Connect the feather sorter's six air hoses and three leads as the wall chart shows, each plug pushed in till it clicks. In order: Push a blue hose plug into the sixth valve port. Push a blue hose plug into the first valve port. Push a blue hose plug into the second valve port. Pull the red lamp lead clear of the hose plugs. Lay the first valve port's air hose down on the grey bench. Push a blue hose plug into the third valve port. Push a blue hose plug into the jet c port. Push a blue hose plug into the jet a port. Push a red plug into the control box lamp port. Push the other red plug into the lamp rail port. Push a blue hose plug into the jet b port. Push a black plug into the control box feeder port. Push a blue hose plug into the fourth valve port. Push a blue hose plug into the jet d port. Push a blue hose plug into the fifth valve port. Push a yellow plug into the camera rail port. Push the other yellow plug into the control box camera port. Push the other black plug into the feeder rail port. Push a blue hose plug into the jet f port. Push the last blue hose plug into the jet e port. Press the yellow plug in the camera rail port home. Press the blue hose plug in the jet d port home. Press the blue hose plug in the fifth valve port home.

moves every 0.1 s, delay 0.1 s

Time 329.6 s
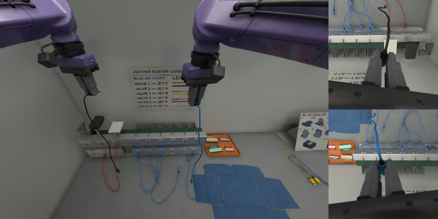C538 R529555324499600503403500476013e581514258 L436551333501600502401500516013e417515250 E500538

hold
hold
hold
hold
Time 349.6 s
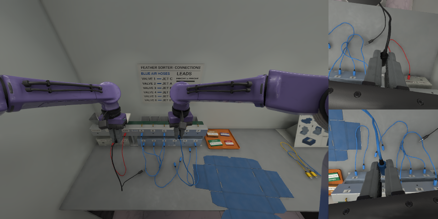C538 R520606326501599489401499485013e573523275 L449606320499597475400501507013e418519262 E500538

R495522488501500500500 L489524490
R495522488 L488524490501498500500
R494522489502500500500e497503504 L488524491502498500500
R494522490502500500500 L487524492502498500500
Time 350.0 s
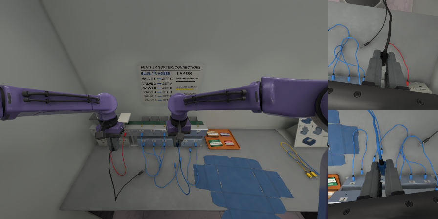C538 R518614321501599490401499485013e572523275 L445615316500597475400501506013e415520262 E500538

R493522491502500501500 L488524492502499500500
R492523492503500501500 L487524493503499500500
R491523492503500501500 L487524494503498500500e490505501
R491523493504500500500 L487524496504498500500
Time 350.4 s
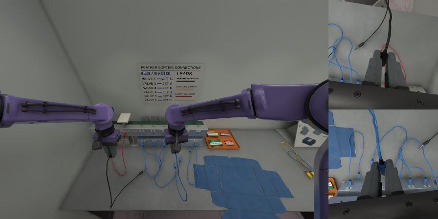C538 R515623318500600492401499485013e570524277 L440624313500597478400501504013e412522262 E500538

R490522494504500501500 L488524496504498500500
R491520495 L490522497504498500500
R493517496503500501500 L492519497503498500500
R495513498 L494514498502499500500
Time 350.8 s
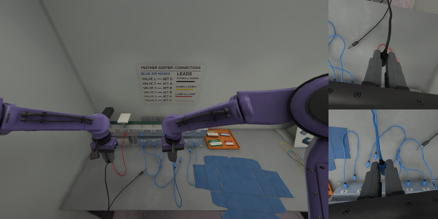C538 R512631315500600497401499485013e565525278 L436633311501598482400501501013e409524263 E500538

R496509498502500500500 L495510499502500500500
R498505499 L497505500
R499502499
hold
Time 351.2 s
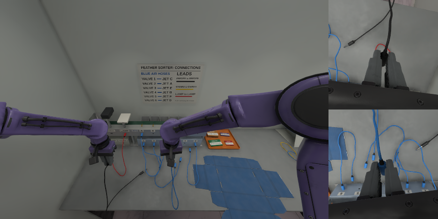C538 R510635315500600499401500485013e562526279 L434638311501599485400501500013e408525263 E500538

hold
hold
hold
hold
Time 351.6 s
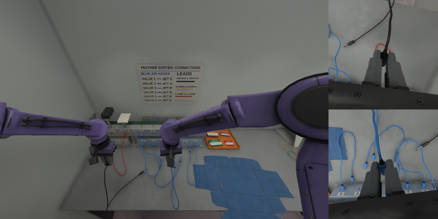C538 R510635315500600499401500485013e562526279 L434638311501599485400501500013e408525263 E500538

hold
hold
hold
hold
hold
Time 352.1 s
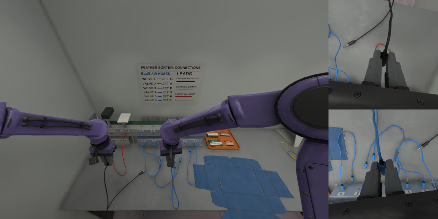C538 R510635315500600499401500485013e562526279 L434638311501599485400501500013e408525263 E500538

hold
hold
R499501502501500500500 L498503501501500501500
R496502505502500501500 L495507502503500501500e497503501
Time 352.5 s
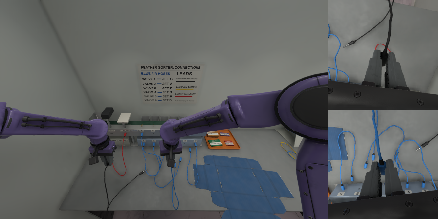C538 R510635315500600499401500485013e562526279 L434638311501599485400501500013e409525263 E500538

R493504510503501501500 L492513504505500501500
R490506513504501501500 L490517506507499501500
R487507516505501500500 L488521509509500501500
R485508517506501501500 L487523511510500501500
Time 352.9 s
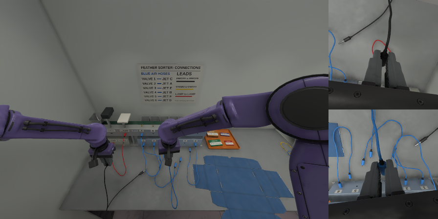C538 R508637318499600503401499486013e559527280 L431642313500600491400500500013e408526264 E500538

R485508518506501501500e485509506 L486524512510500501500
R486509518506501501500 L486524513510500501500
R486510518505501501500 L487524514509500501500
R487509519505501501500 L488524515509500500500
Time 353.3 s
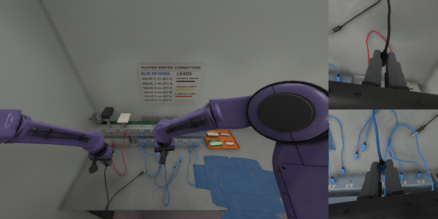C538 R502640325498600510401500487013e554530282 L426651317498600503400498500013e409528268 E500538

R487509519505501501500 L489524516509500500500
R488508519506501500500 L490524516509500499500
R488508518506502500500 L491524517508500499500
R488508518506502501500 L493524518507500498500
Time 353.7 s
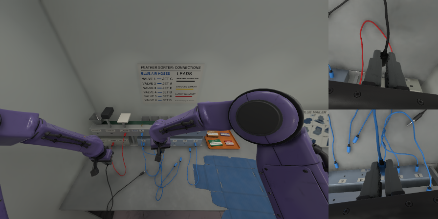C538 R497643331498599516401500488013e548534283 L422660323499599514400499500013e412532274 E500538

R489508519505502501500 L494524520506500497500
R490509520505501501500e492515508 L497523520505500495500
R490509520505502500500e496517511 L499521521505500493500
R490509520505502500500 L500520521506499491500
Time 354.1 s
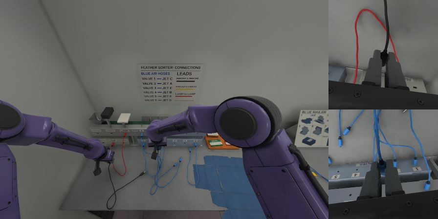C538 R493647338497597522400499490013e542538285 L420669330503598521400503500013e412539281 E500538

R490508520505503501500e496518510 L500517520506499489500
R490508519506503501500e497518509 L500515519505499488500
R490508519506503501500e498519510 L500513519505499488500
R490508519506503500500e497520509 L501512519505499488500
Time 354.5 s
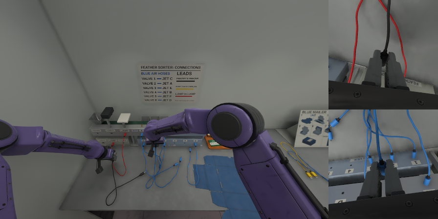C538 R489650346498596528400499494013e541544289 L420675337516595527401516500013e399551279 E500538

R491508520505503500500e497521509 L501512519505499488500
R492508521505503500500e498522509 L501511521505499488500
R493507522504503501500e499524510 L500510524504499488500
R492508522504502500500e500526510 L499510526504499489500
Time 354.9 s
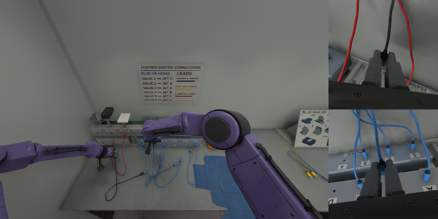C538 R486653353499594534400500498013e540552292 L420680344529590532405531500013e386567273 E500538

R493507522503502500500 L500509527503499492500
R494506522e498526506 L502507527
R496505520 L505505525
R498503518 L506504521
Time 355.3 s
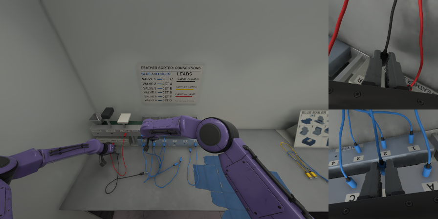C538 R483656361500593537400500500013e540562295 L420684354536586535408539500013e385581272 E500538

R500501514 L506502516
R501500509 L505502511
L504500507
hold
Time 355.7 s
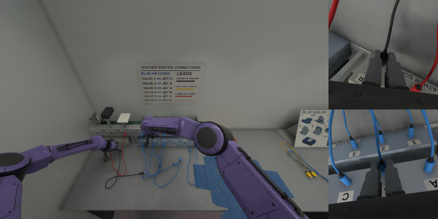C538 R483656366500593537400500500013e538568296 L421684360536586536408539500013e388584276 E500538

hold
hold
L499499500
L499499501
L499498502
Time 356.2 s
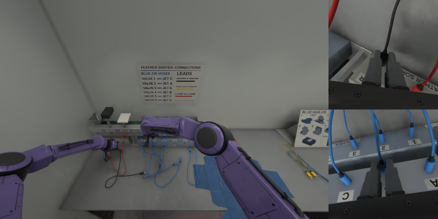C538 R483656366500593537400500500013e539568296 L421684360536586536408539500013e389584277 E500538

hold
L500499501
hold
hold
hold
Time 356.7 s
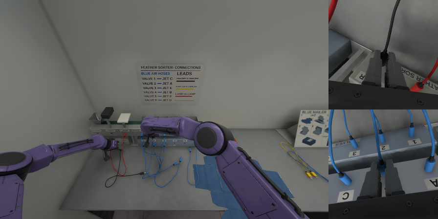C538 R483656366500593537400500500013e539568296 L421684361536586536408539500013e389584277 E500538

hold
hold
hold
L501500500
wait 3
L500500501
L500500502
L500500503
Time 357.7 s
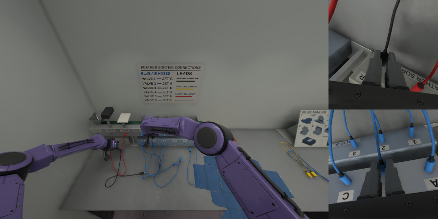C538 R483656366500593537400500500013e539568296 L421684361536586536408539500013e389584277 E500538

L500500503
L500500504
L500499504
L500499504
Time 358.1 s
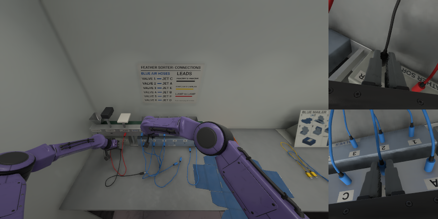C538 R483656366500593537400500500013e539568296 L421684362537586535408539500013e389585278 E500538

L500499505
hold
L500500502
hold
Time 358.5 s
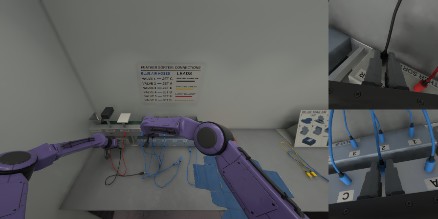C538 R483656366500593537400500500013e539568296 L421684364537586536408539500013e390585278 E500538

hold
L500500502
L500500503
L500500505
L500500506
L500500507
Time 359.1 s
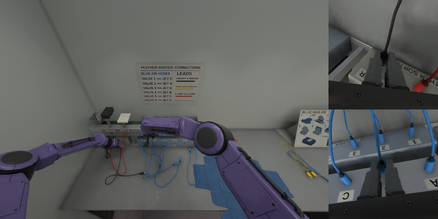C538 R483656366500593537400500500013e539568296 L421684365537586536408539500013e391586279 E500538

L500500507
L500501507501499500500
L500501506
L500500505
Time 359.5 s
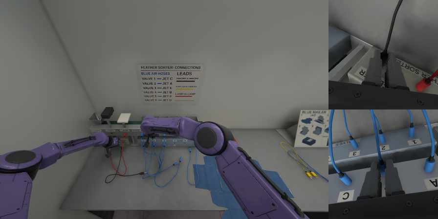C538 R483656366500593537400500500013e539568296 L422684366537586535408539500013e392587280 E500538

hold
hold
L499500506
L499500508
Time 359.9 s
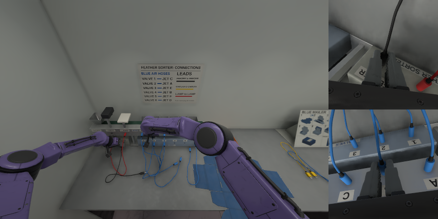C538 R483656366500593537400500500013e539568297 L422684367537586535408539500013e392587281 E500538

L499500509
L499500510
L499500511
L499500510
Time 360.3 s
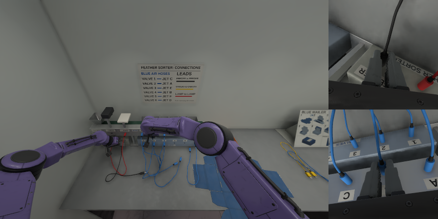C538 R483656366500593537400500500013e538568297 L421684368537586535408539500013e393588282 E500538

L499500510
L500500509
L500500508
hold
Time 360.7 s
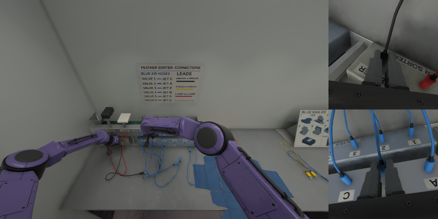C538 R483656366500593537400500500013e538568297 L421684370537586535408539500013e394589283 E500538

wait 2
L499500505
L499500504
L499500502
L499500500
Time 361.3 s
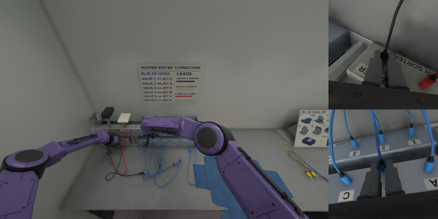C538 R483656366500593537400500500013e539568297 L421684370537586535408539500013e394589283 E500538

L499500498
L499500497
hold
hold
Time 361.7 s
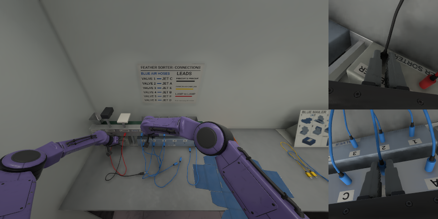C538 R483656366500593537400500500013e539568296 L421684369536586536408539500013e393588281 E500538

hold
R499499499 L499500498
L499500500499500500515
R500499499 L500500500499500500512
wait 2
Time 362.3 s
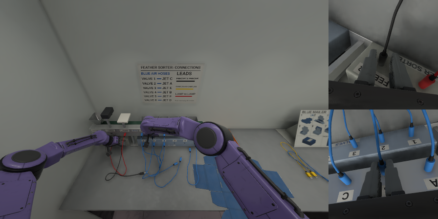C538 R483656366500593537400500500013e538568296 L421684369537586536408539500025e394588281 E500538

L500499500
L498495497
R500500500 L496490494
L493483491
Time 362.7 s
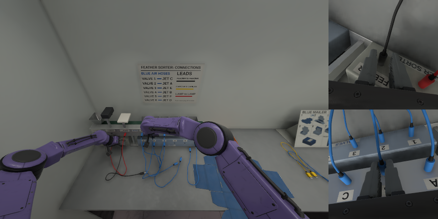C538 R483656366500593537400500500013e539568296 L421684369537586536408539500025e393587281 E500538

L492478489500500501500e485484488
L491474486499500504500
L492474482498501509500
L493477480496501513500
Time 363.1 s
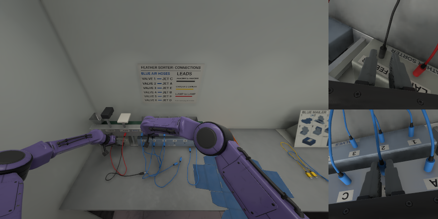C538 R483656366500593537400500500013e539568296 L418677365535587536407538500025e389581277 E500538

L494481480495501516500
L495484480494501517500
L495484480495501518500
L496482478494501517500
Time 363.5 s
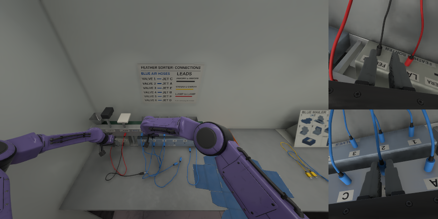C538 R483656366500593537400500500013e538568296 L416669358520593531402521499025e390566277 E500538

L497479477494501516500
L500475476495502511500
L504473478496502507500e504472488
L509472479496502503500
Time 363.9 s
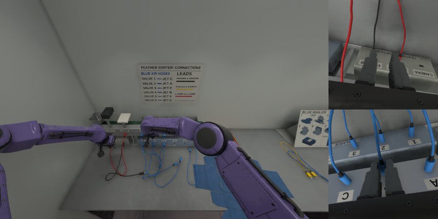C538 R483656366500593537400500500013e538568296 L416662350502597525400502500025e396551277 E500538

L512472481495502502505
L516471482495503501500
L519470483495503501500
L522470484495503500500
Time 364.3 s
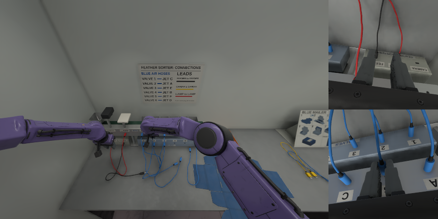C538 R483656366500593537400500500013e539568296 L420652343500598520400500503030e397543272 E500538

L522472486495503500500
L520475489496503500500
L518480492496503500500e502493495
L514485494497502499500
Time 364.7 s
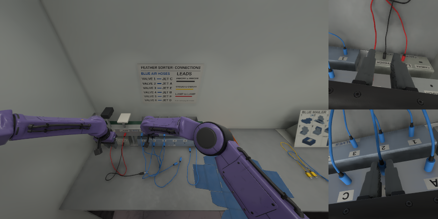C538 R483656366500593537400500500013e538568296 L427641338501599515400500507030e398537268 E500538

L511490496497502499500
L506494498
hold
hold
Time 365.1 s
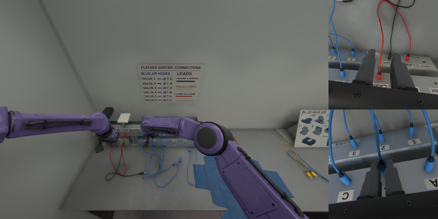C538 R483656366500593537400500500013e539568296 L432637336502599512400501509030e398536267 E500538

hold
R500500501
R499500502
R499501502
R499501502
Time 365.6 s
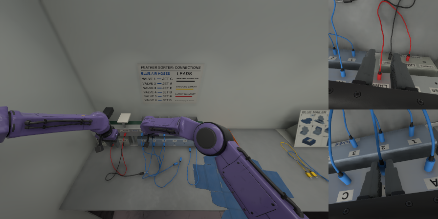C538 R483656366500593537400500500013e538568296 L432637336502599512400501509030e398536267 E500538

hold
hold
hold
R500500501
hold
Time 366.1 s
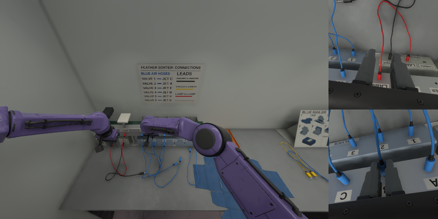C538 R483656367500593537400500500013e538569296 L432637336502599512400501509030e398536267 E500538

R500500502
R500499503
R500499503
R500500504
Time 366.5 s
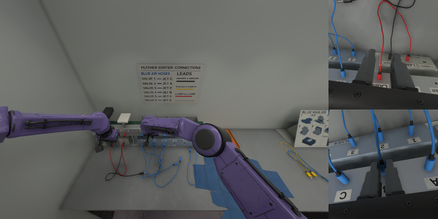C538 R483656368500593537400500500013e538570296 L432637336502599512400501509030e398536267 E500538

R500500504
R500500504
R500500504
hold
